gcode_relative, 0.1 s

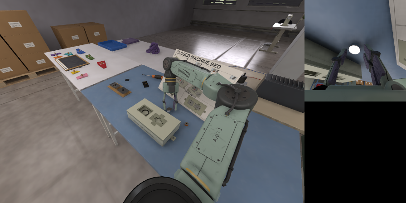R 723 13 31, -41 -11 -91, 26 -97 0, 48. Base. Head 12 42. Camera 237 18 504, 72 16 -67, 21 -98 0

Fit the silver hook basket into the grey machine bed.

G91 G1 X0.0 Y0.0 Z-1.2
